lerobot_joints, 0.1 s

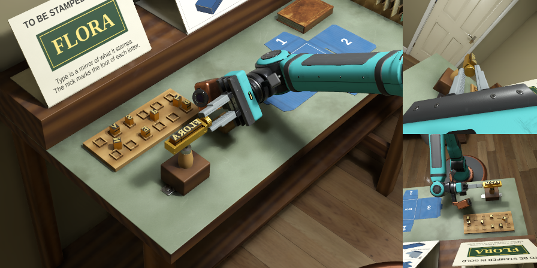R joints 24 -4 126 88 94 3, 587 7 126, 34 94 0, 54 -19 82, 23. Base. Camera 218 947 1059, 27 -67 -69, -91 -41 3
{"j1.pos": 24.2, "j2.pos": -4.2, "j3.pos": 125.8, "j4.pos": 87.7, "j5.pos": 93.8, "j6.pos": 3.1, "grip.pos": 21, "forward.pos": 0.0, "left.pos": 0.0, "turn_left.pos": 0.0}

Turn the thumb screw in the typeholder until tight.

{"j1.pos": 24.1, "j2.pos": -4.2, "j3.pos": 125.8, "j4.pos": 87.7, "j5.pos": 93.8, "j6.pos": -16.8, "grip.pos": 35, "forward.pos": 0.0, "left.pos": 0.0, "turn_left.pos": 0.0}
